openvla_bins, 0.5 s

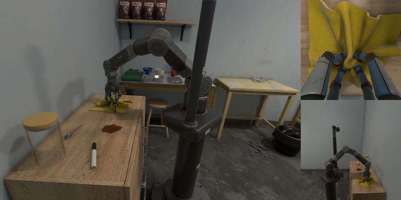R -254 16 1041, -4 92 39, -74 23 -63, 20, tips 0 -19 146, 18 -1 147, -1 17 147, -13 -1 147. Camera 1258, 4 -92 -39

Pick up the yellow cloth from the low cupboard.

136 69 76 110 129 126 9 128 128 128 128 128 128 128 128 128 128 128 128
